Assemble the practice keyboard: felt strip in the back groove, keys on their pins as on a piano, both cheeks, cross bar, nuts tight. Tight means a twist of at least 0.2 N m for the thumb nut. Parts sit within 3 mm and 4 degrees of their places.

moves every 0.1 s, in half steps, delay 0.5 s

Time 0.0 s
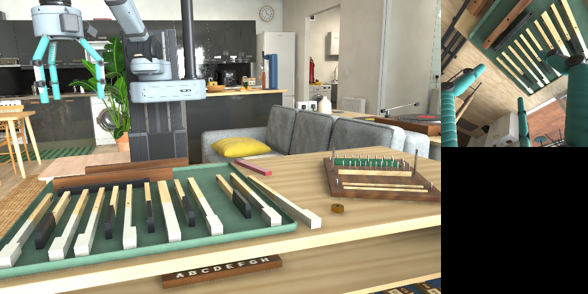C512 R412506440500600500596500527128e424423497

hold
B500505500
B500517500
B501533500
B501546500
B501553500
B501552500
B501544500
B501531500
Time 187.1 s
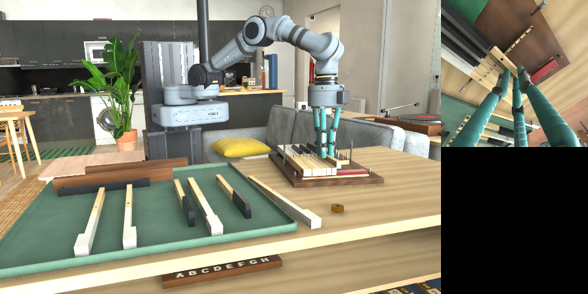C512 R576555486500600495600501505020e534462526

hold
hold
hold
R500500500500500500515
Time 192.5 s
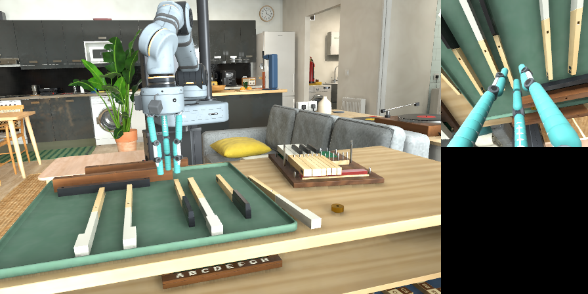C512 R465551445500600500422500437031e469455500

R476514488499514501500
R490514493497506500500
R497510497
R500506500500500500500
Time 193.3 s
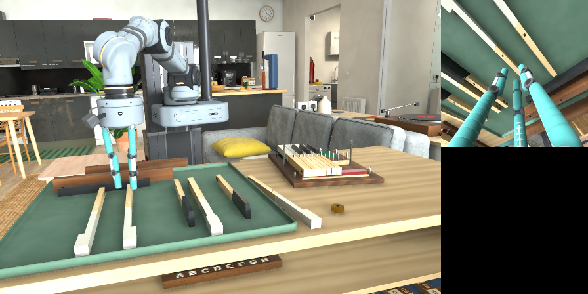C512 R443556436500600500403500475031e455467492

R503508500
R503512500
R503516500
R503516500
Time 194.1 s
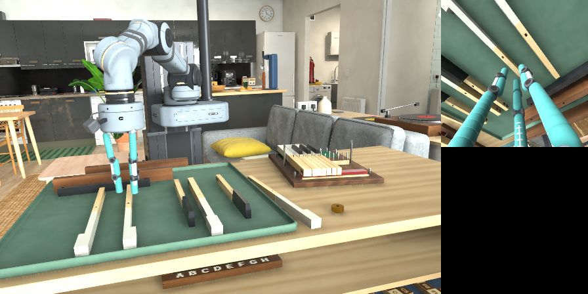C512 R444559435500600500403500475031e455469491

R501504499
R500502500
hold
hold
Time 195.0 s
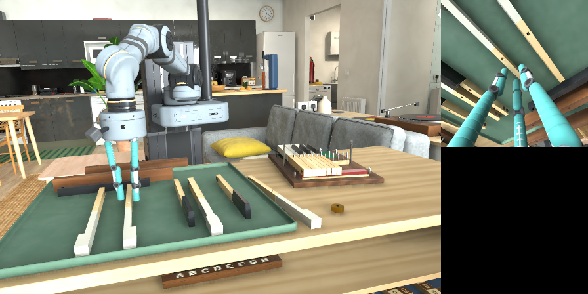C512 R444563436500600500403500475031e455471491

hold
hold
hold
R501500499500500500490
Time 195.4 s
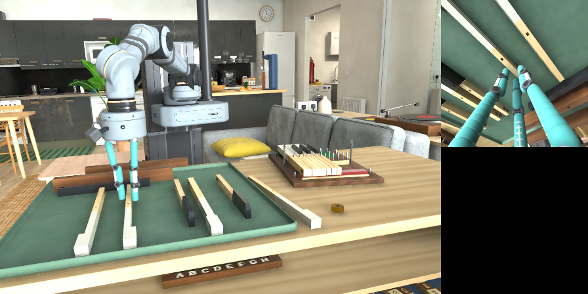C512 R444563435500600500403500476021e455471490

hold
R500500500
hold
hold
hold
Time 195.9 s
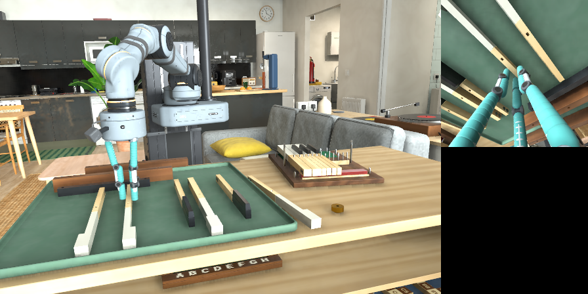C512 R444563435500600500403500476020e455471490

R500490500
R501478501
R501464501
R504458501500498500500
R519464509500486500500
R536472517500474500500
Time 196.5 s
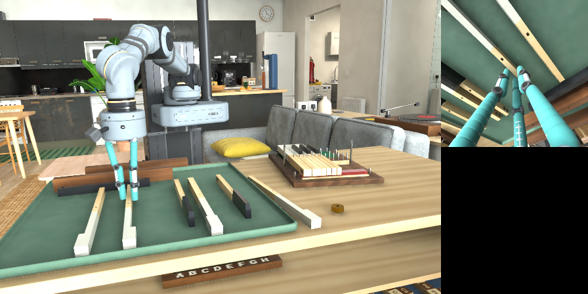C512 R444562435500600500403500476020e455471490

R552478524500468500500
R558480526501464501500
R556482531501462501500
R552482532500464500500
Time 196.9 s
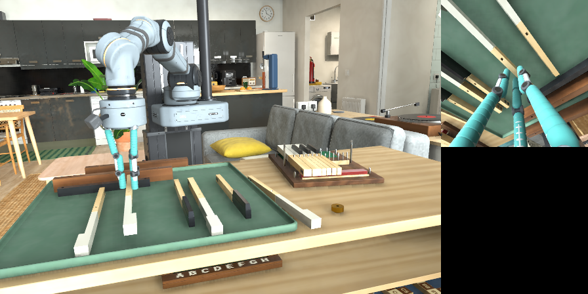C512 R446554436500600500404500471020e457466493

R555482532501464499500
R556482531503462500500
R555486529503462500500
R552488529500464500500
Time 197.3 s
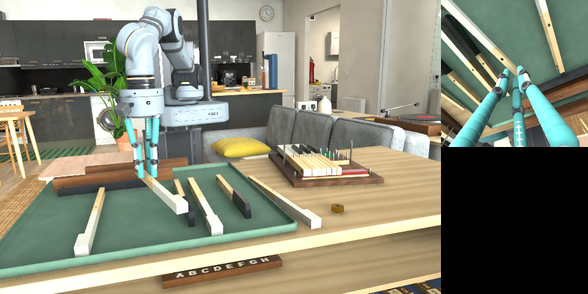C512 R456550441499600500413499450020e463460496

R548490522500464500500
R546490518500464500500
R544494517501464499500
R546494518501462499500
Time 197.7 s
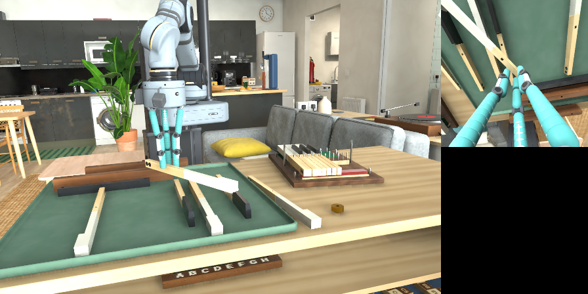C512 R470546448499600500434500425020e473451503

R546494518500462500500
R546494515500464500500
R546494518501464499500
R545494520501464499500
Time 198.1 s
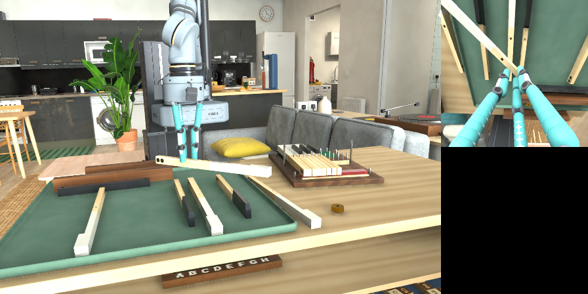C512 R480544452500600500457499410020e479448507

R545492520500464500500
R546492518500462500500
R547494517500462500500
R546496515500464500500
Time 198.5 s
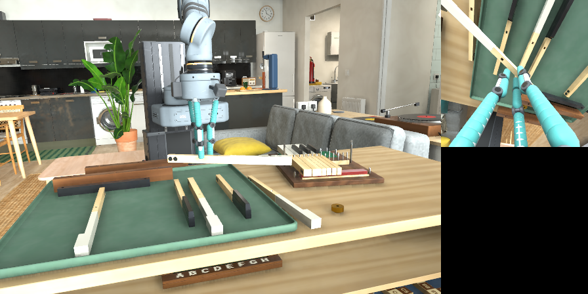C512 R490543456500600500485500401020e484446510

R544498517500464500500
R546498518501464499500
R547498520501462499500
R547496520500462500500
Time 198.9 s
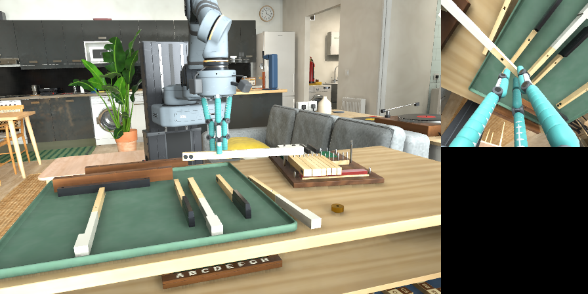C512 R501542460500600500513500401020e489444513

R547494520500464500500
R547492520500464500500
R546492515501464499500
R546494515501462499500
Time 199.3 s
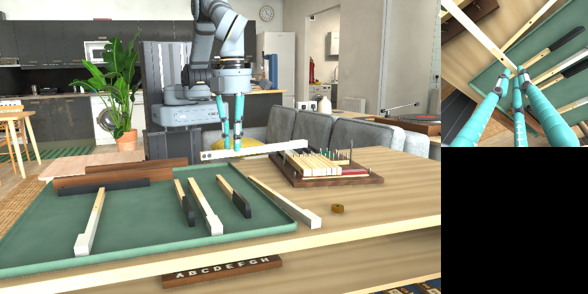C512 R511541464500600500541500409020e494444515

R546494515499462499500
R547494517499464499500
R554494518501464499500
R562494519501464499500
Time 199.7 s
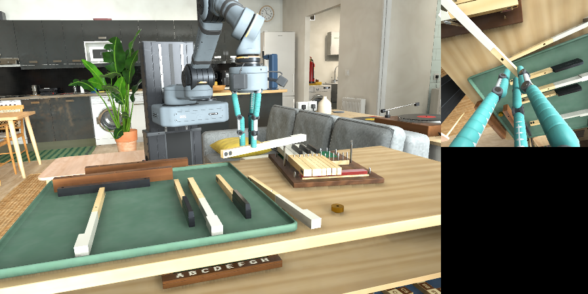C512 R520540467499600500562500422020e498443517

R573498524500466500500
R582500530500468500500
R586500534500468500500
R588500535500468500500
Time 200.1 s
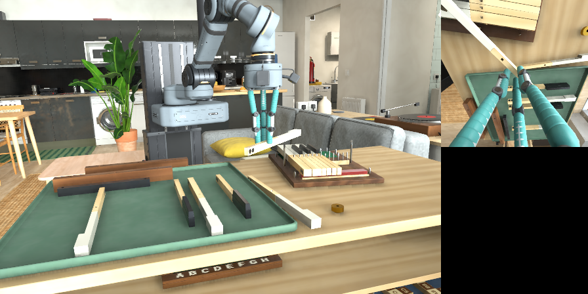C512 R532539471500600500584500445020e505444519

R589504531499468499500
R589506528500468497500
R589504528501468499500
R583502528500468500500
